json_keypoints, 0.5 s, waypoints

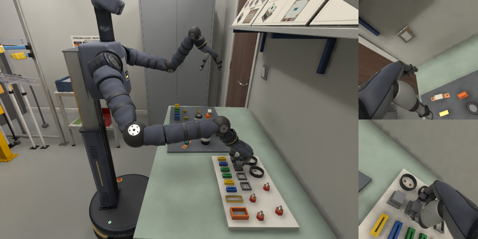R 620 -459 47, 0 2 -100, 99 -14 0, 10, tips 16 29 124, 16 63 125, 7 45 63, -10 43 56, -22 42 51. L 616 69 340, 0 0 -100, -100 0 0, 96, tips 15 12 123, 21 -106 124, 4 -106 125, -13 -107 122, -28 -104 102. Base. Camera 288 -1043 572, 11 88 -45, 99 -12 0
{"right": {"points": [619.7, -461.2, 166.5, 604.7, -456.9, 46.5, 634.7, -461.2, 46.5], "thumb": [16.3, 28.5, 123.9], "index": [15.9, 62.9, 125.0], "middle": [6.8, 44.8, 63.2], "ring": [-10.3, 42.9, 56.1], "little": [-21.8, 42.1, 51.0]}, "left": {"points": [615.6, 68.9, 459.6, 557.5, 69.0, 339.6, 673.5, 69.0, 339.5], "thumb": [15.0, 12.0, 123.1], "index": [21.1, -105.6, 124.2], "middle": [3.9, -106.2, 125.3], "ring": [-12.6, -106.9, 121.5], "little": [-28.2, -104.4, 102.2]}, "base": [0.0, 0.0, 0.000]}

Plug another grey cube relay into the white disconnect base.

{"right": {"points": [619.5, -452.7, 181.9, 600.6, -447.8, 61.9, 638.9, -453.2, 61.9], "thumb": [16.0, 21.1, 124.4], "index": [15.5, 69.9, 125.4], "middle": [6.8, 44.4, 64.8], "ring": [-10.4, 42.4, 56.9], "little": [-22.0, 42.0, 51.5]}, "left": {"points": [615.2, 69.4, 459.6, 557.2, 69.4, 339.6, 673.2, 69.4, 339.6]}, "base": [0.1, 0.0, 0.000]}
